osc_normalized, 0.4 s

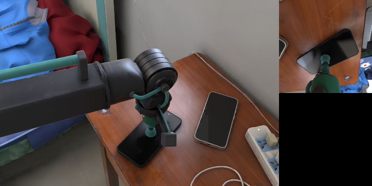R 152 753 758, 0 0 -100, 0 -100 0, 40. Camera 469 525 1334, -56 35 -75, 52 86 1

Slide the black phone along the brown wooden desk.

[-0.101, 0.024, 0.371, 0.000, 0.000, 0.000, -1.00]
